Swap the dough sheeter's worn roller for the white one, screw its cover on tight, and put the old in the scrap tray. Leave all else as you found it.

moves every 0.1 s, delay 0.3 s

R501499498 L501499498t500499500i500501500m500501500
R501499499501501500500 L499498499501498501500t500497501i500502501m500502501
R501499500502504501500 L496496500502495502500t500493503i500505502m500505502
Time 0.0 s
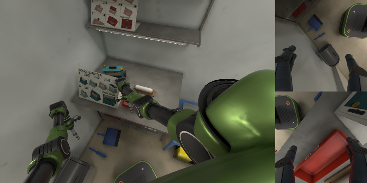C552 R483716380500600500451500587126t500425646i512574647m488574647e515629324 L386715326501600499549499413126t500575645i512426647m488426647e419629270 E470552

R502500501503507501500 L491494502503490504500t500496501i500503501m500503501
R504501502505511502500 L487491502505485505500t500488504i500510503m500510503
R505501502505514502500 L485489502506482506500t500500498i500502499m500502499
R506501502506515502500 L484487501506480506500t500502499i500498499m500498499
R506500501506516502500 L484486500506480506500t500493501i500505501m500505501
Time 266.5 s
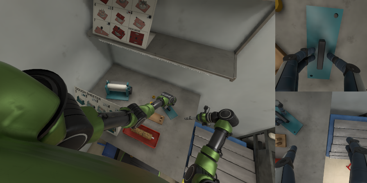C557 R612699314507598516596497472126t500425646i512574647m488574647e571653232 L573735359501600501589499546030t500524645i512477647m488477647e500638301 E526557

Lt500495500i500506500m500506500
Lt500495500i500506500m500506500
Lt500495500i500506500m500506500
Lt500495500i500506500m500506500
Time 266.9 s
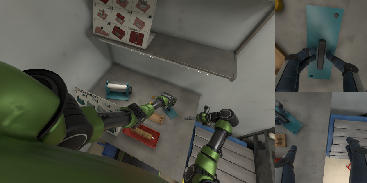C557 R612699314507598516596497472126t500425646i512574647m488574647e571653232 L573735358501600501589499546021t500520646i512481647m488481647e500638301 E526557

Lt500495500i500501500m500501500
Lt500495498i500505498m500505498
Lt500485493i500513495m500512495
Lt500477487i500520491m500520491
Lt500476486i500521490m500521490
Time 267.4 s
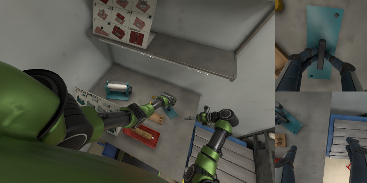C557 R612699314507598516596497472126t500425646i512574647m488574647e571653233 L573735359501600501589499546013t500515646i512485647m488485647e500638301 E526557

Lt500476487i500521490m500521490
hold
hold
hold
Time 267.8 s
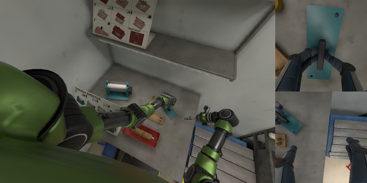C557 R612699314507598516596497472126t500425646i512574647m488574647e571653232 L573735358501600500589499547010t500513644i512487647m488487646e500638301 E526557

hold
L498498500
hold
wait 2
L499496499
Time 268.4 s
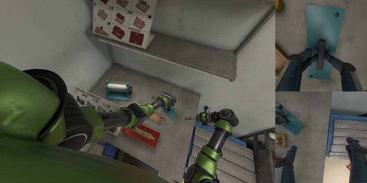C557 R612699314507598516596497472126t500425646i512574647m488574647e571653232 L573735358501600501589499546010t500513644i512487647m488487646e500638301 E526557

L499494499
L499490500
L499486500
L499482500
L498480499
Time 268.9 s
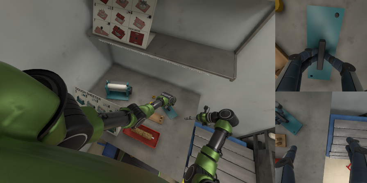C557 R612699314507598516596497472126t500425646i512574647m488574647e571653232 L573735358501600500589499547010t500513644i512487647m488487646e500639301 E526557

L499484499
L499490499
hold
hold
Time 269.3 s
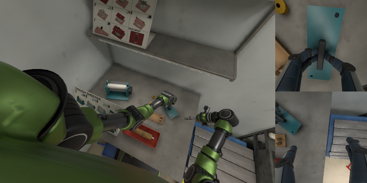C557 R612699314507598516596497472126t500425646i512574647m488574647e571653232 L573729359501600501589499546010t500513644i512487647m488487646e496641298 E526557

hold
hold
L498491500
L498484500
L496473501500499500500
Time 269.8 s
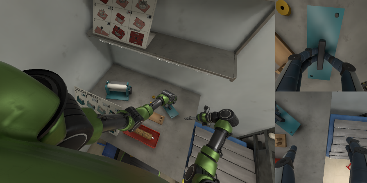C557 R612699314507598516596497472126t500425646i512574647m488574647e571653232 L573728359501600501589499546010t500513644i512487647m488487646e496641298 E526557

L495466501
L490464502500498500500
L486465503500497500500
L480469505500496500500
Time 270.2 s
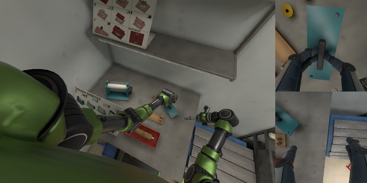C557 R612699314507598516596497472126t500425646i512574647m488574647e571653232 L572721359501600501588499547010t500513644i512487647m488487646e494643296 E526557

L476472507500495500500
L471475509500495500500
L468477510500494500500
L465479511500494500500
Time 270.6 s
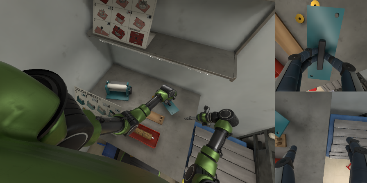C557 R612699314507598516596497472126t500425646i512574647m488574647e571653232 L566710361501600501586499551010t500513644i512487647m488487646e489646293 E526557

L464479511500493500500
L463480511500493501500
L464480512500493501500
L464480511500493501500
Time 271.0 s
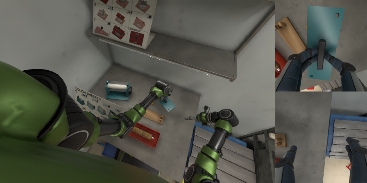C557 R612699314507598516596497472126t500425646i512574647m488574647e571653232 L556703364501600501582498557010t500513644i512487647m488487646e483649291 E526557

L464480511500493500500
L463480511500493500500
L463480510500493500500t500477489i500522490m500522490
L464480511500493500500
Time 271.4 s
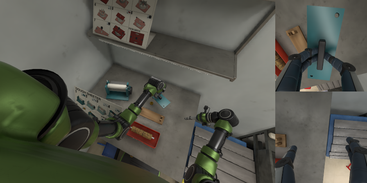C557 R612699314507598516596497472126t500425646i512574647m488574647e571653232 L544697369501600501577499563010t500513644i512487647m488487646e478650289 E526557

L464481510500493501500
L463484511500492501500
L462486512500492501500
L462490513500491500500
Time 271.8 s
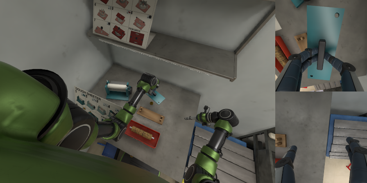C557 R612699314507598516596497472126t500425646i512574647m488574647e571653232 L532691373501600501572499570010t500514645i512487647m488487646e474651288 E526557

L462492513499491500500
L461495514499490500500
L461497514499490501500
L460498515500490501500
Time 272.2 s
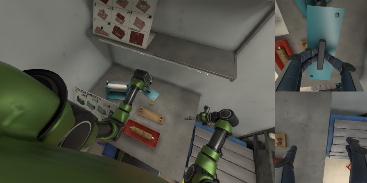C557 R612699314507598516596497472126t500425646i512574647m488574647e571653232 L519687377501600501564499577010t500514645i512487647m488487646e471651288 E526557

L461499515500490501500
L461499515500489501500
L461499514500489501500
L461499513500489501500
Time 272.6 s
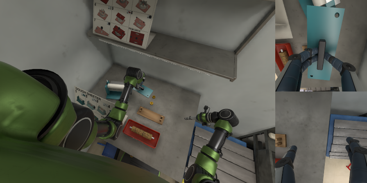C557 R612699314507598516596497472126t500425646i512574647m488574647e571653232 L508687382500600500556500583010t500514645i512487647m488487646e469651289 E526557

L461499513500490500500
L461499514499490500500
L460499515499489501500
L460498515499489501500
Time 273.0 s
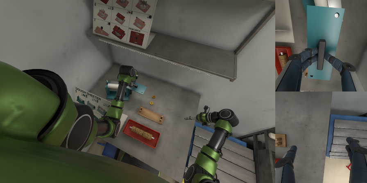C557 R612699314507598516596497472126t500425646i512574647m488574647e571653232 L493687387500600499544501590010t500514645i512487647m488487646e466651291 E526557

L460499515500489501500
L461498515500490501500
L461498515500490501500
L461498514500489501500
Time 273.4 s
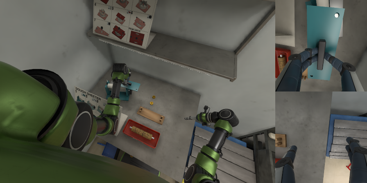C557 R612699314507598516596497472126t500425646i512574647m488574647e571653232 L481687392500600498533502594010t500514645i512487647m488487646e464650294 E526557

L462498513500489500500
L468498511500491500500
L475498508500493500500
L483501505500495501500
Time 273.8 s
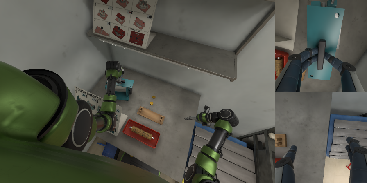C557 R612699314508598516596497472126t500425646i512574647m488574647e571653232 L467687398499600497520503598010t500514645i512487647m488487646e461649299 E526557

L489505502
L495509499500498501500
L499511498
L500509498
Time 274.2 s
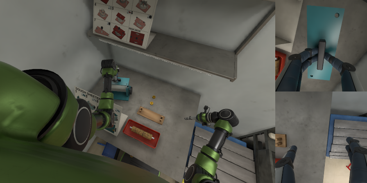C557 R612699314508598516596497472126t500425646i512574647m488574647e571653232 L459688401499600497513503599010t500514645i512487647m488487646e459648301 E526557

L500508499
L500504499
hold
hold
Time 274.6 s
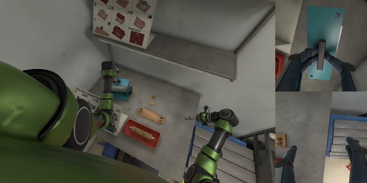C557 R612699314508598516596497472126t500425646i512574647m488574647e571653232 L459692401499600497512503599010t500514645i512487647m488487646e459648301 E526557

hold
hold
hold
L501498498
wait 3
L500500498
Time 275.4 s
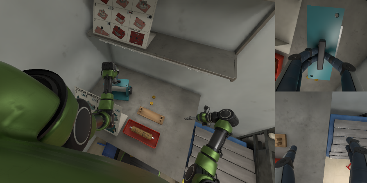C557 R612699314508598516596497472126t500425646i512574647m488574647e571653232 L459693401499600497512503599010t500514645i512487647m488487646e459648300 E526557

L500501498
L500503499
L500502499
L500502499
L500502498
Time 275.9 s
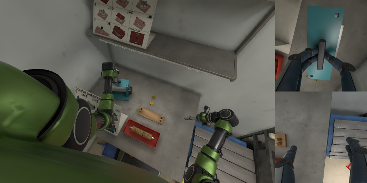C557 R612699314508598516596497472126t500425646i512574647m488574647e571653232 L459694401499600497512503599010t500514645i512487647m488487646e459648300 E526557

L500502498
L500502498
L500501499
L500501499
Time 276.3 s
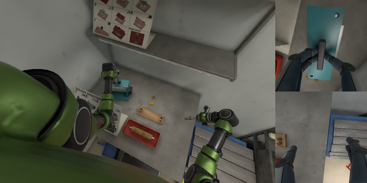C557 R612699314508598516596497472126t500425646i512574647m488574647e571653232 L459695401499600497512503599010t500514645i512487647m488487646e459648300 E526557

hold
hold
hold
L500500499
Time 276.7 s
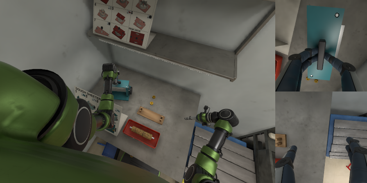C557 R612699314508598516596497472126t500425646i512574647m488574647e571653232 L459696401499600497512503599010t500514645i512487647m488487646e459648300 E526557

L500502499
L500504499
L500505499
L500506498
L500506498
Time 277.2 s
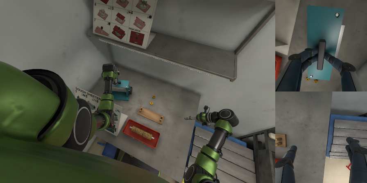C557 R612699314508598516596497472126t500425646i512574647m488574647e571653232 L459697401499600497512503599010t500514645i512487647m488487646e459648300 E526557

L501505498
L501504499
L501503499
L500502499
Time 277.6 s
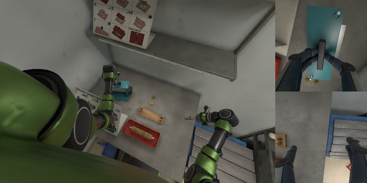C557 R612699314508598516596497472126t500425646i512574647m488574647e571653232 L459700401499600497512503599010t500514645i512487647m488487646e459648300 E526557

hold
L500500498
Lt500478490i500522489
hold
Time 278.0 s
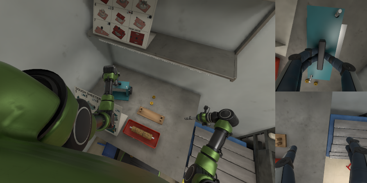C557 R612699314508598516596497472126t500425646i512574647m488574647e571653232 L459701401499600497512503599010t500514645i512487647m488487646e459648300 E526557

hold
L500500499t500488495i500512495m500511495
Lt500499500i500500501m500500501
L500499499t500501500i500498500m500499500
Lt500503500i500498500m500498500
Lt500503499i500497499m500497499
Lt500508500i500492500m500491500
Lt500512501i500491500m500491500
Lt500512501
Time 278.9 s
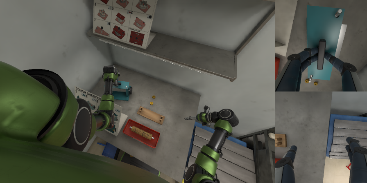C557 R612699314508598516596497472126t500425646i512574647m488574647e571653232 L459701401499600497512503599015t500517645i512484647m488484647e459648300 E526557

Lt500510501
L500498499t500508501i500498500m500498500
L500494499
L500489499t500503500
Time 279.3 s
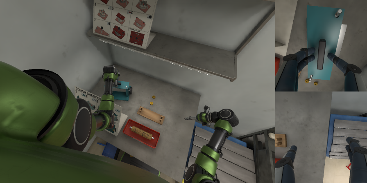C557 R612699314508598516596497472126t500425646i512574647m488574647e571653233 L459701401499600497512503599035t500528645i512476647m488476647e459649300 E526557

L500484499t500497500
L503481498501501499500t500496499i500501499m500501499
L508481497502504499500t500497500i500499500m500499500
L517483494502509499500t500498500i500498500m500498500
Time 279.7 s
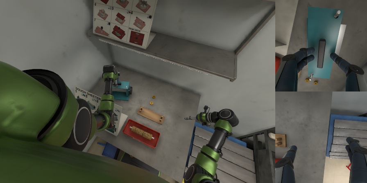C557 R612699314508598516596497472126t500425646i512574647m488574647e571653232 L459699401499600497512503599041t500532646i512475647m488475647e459648300 E526557

L528483491503514500500
L538486486502517500500i500498500m500498500
L545491482502519500500
L549497479501519499500t500501500
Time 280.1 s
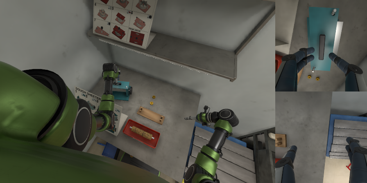C557 R612699314508598516596497472126t500425646i512574647m488574647e571653232 L463693400500600499518501598038t500529646i512474647m488474647e460649299 E526557

L552501477500520499500i500499500m500499500
L552501476500519499500i500499500m500499500
L552501476500519500500
L551501476500519500500i500499500m500499500
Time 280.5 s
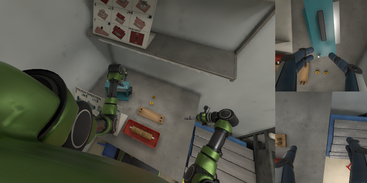C557 R612699314508598516596497472126t500425646i512574647m488574647e571653232 L480691394500600501542499591040t500529646i512472647m488472647e463651293 E526557

L552501476499520499500
L552501476499520499500t500501500i500499500m500499500
L552502476500519499500
L552503476500519499500t500501500i500499500m500499500
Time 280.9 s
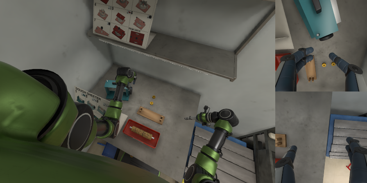C557 R612699314508598516596497472126t500425646i512574647m488574647e571653233 L497691386500600501561499579041t500530646i512472647m488472647e466652290 E526557

L550505477500519499500t500501500
L547511479500519499500
L542520482500519500500
L537530485500519500500i500499500m500499500
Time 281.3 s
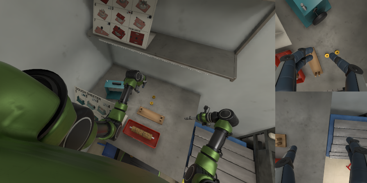C557 R612699314508598516596497472126t500425646i512574647m488574647e571653233 L515693378500600501578499563043t500530646i512471647m488471647e469652288 E526557

L532538488500520500500
L528544490500520499500
L525548491500519499500
L521550492500517499500
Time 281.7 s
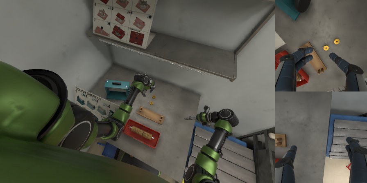C557 R612699314508598516596497472126t500425646i512574647m488574647e571653233 L528702373500600501590500544044t500531646i512470647m488470647e472651289 E526557

L516552494500514499500
L510548495500510499500
L505540497500507499500
L501527498
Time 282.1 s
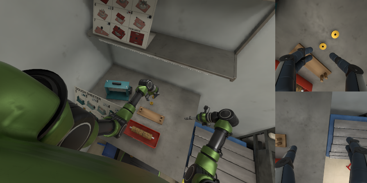C557 R612699314508598516596497472126t500425646i512574647m488574647e571653232 L536719371500600500597500524044t500531646i512470647m488470647e476649293 E526557

L500514499
L499505499
hold
hold
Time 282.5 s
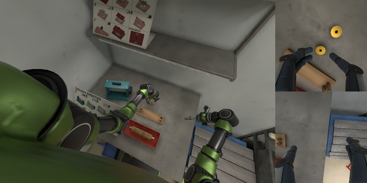C557 R612699314507598516596497472126t500425646i512574647m488574647e571653232 L538730370501600500598499518044t500531646i512470647m488470647e478648297 E526557

hold
hold
L499500499
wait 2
L499502500i500501500m500501500
L499505500
L499509500
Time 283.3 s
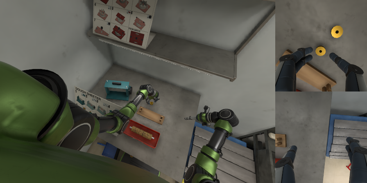C557 R612699314507598516596497472126t500425646i512574647m488574647e571653232 L537730370501600500598499518044t500531646i512470647m488470647e478648297 E526557

L499511499
L499511499
L499509499
L499507500
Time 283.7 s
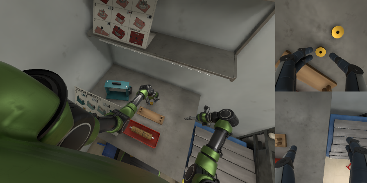C557 R612699314507598516596497472126t500425646i512574647m488574647e571653232 L537733370501600500598499518043t500531646i512471647m488471647e479647298 E526557

L499505499
hold
hold
hold
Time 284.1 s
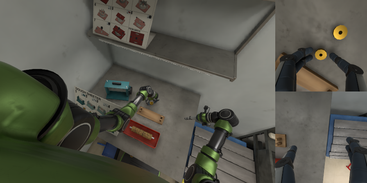C557 R612699314507598516596497472126t500425646i512574647m488574647e571653232 L537736370501600500598499518043t500531646i512471647m488471647e480647299 E526557

Lt500496500i500504500m500504500
Lt500495500i500505500m500505500
Lt500495500i500505500m500505500
Lt500495500i500505500m500505500
Lt500495500i500505500m500505500
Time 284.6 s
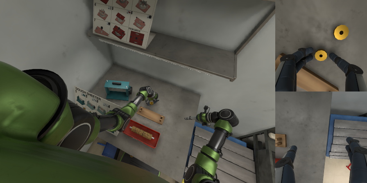C557 R612699314507598516596497472126t500425646i512574647m488574647e571653232 L537737370501600500598499518040t500529646i512472647m488472647e480647299 E526557

Lt500495500i500505500m500505500
Lt500495500i500505500m500505500
Lt500499500i500505500m500505500
Lt500497499i500503499m500502499
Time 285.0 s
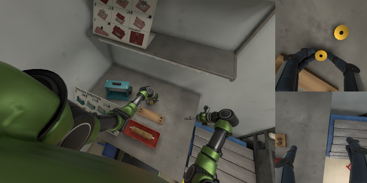C557 R612699314507598516596497472126t500425646i512574647m488574647e571653232 L537737370501600500598499518028t500523646i512478647m488478647e480647299 E526557

Lt500490496i500507497m500506497
Lt500483494i500511496m500511496
Lt500482493i500513495m500512496
Lm500513496
hold
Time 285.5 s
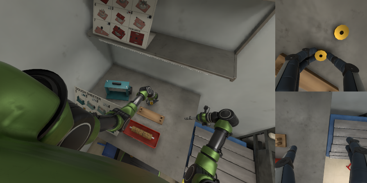C557 R612699314507598516596497472126t500425646i512574647m488574647e571653232 L537737370501600500598499518023t500521645i512481647m488481646e480647299 E526557

Lt500485494i500514495
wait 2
L500491499
L500481499
L500467499500499500500
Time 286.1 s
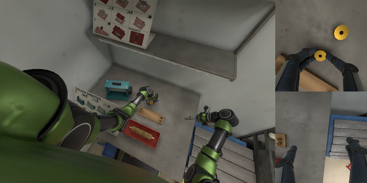C557 R612699314507598516596497472126t500425646i512574647m488574647e571653232 L537737370501600500598499518021t500519645i512481646m488481646e480647299 E526557

L499457499500498500500
L496451501500495500500
L491451502500491500500
L485453504500487500500
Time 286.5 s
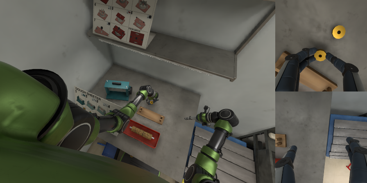C557 R612699314507598516596497472126t500425646i512574647m488574647e571653232 L537732370501600500598499518021t500519645i512481646m488481646e478648297 E526557

L479456506500483500500
L476457507500481500500
L475457508500480500500
L475458507499481501500
